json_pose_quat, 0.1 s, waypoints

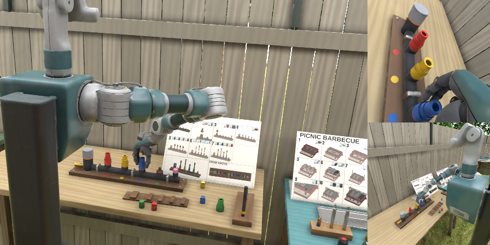R 526 -96 85, 0 -1 -100, 50 87 -1, 36, tips 15 21 124, 24 72 125, 6 73 126, -10 40 66, -21 39 60. Base. Camera -869 -568 745, 93 20 -30, 22 -97 5
{"arm": {"position": [0.526, -0.096, 0.085], "rotation": [0.003, 0.259, 0.966, -0.004], "gripper": 0.036, "thumb": [0.015, 0.021, 0.124], "index": [0.024, 0.072, 0.125], "middle": [0.006, 0.073, 0.126], "ring": [-0.010, 0.040, 0.066], "little": [-0.021, 0.039, 0.060]}, "base": [0.000, 0.000, 0.000]}

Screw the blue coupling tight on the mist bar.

{"arm": {"position": [0.526, -0.098, 0.084], "rotation": [0.001, 0.078, 0.997, -0.003], "gripper": 0.037, "thumb": [0.016, 0.021, 0.124], "index": [0.024, 0.073, 0.126], "little": [-0.021, 0.039, 0.059]}, "base": [0.000, -0.001, 0.000]}
